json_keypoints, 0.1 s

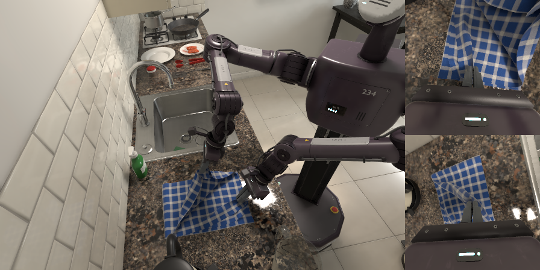R 517 -361 1036, 38 -22 -90, -80 -57 -20, 3. L 503 -207 942, 43 -36 -83, -65 -76 0, 2. Camera 884 -23 1733, -53 -45 -72, -58 81 -9
{"right": {"points": [471.0, -335.0, 1143.8, 525.7, -354.5, 1038.1, 507.7, -367.4, 1033.6]}, "left": {"points": [451.2, -164.2, 1042.1, 495.4, -215.7, 942.4, 509.7, -198.8, 942.6]}}

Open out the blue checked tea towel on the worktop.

{"right": {"points": [471.0, -335.0, 1143.9, 526.7, -353.7, 1038.6, 506.6, -368.0, 1033.5]}, "left": {"points": [453.0, -162.9, 1062.0, 497.7, -213.9, 962.5, 511.2, -198.0, 962.6]}}
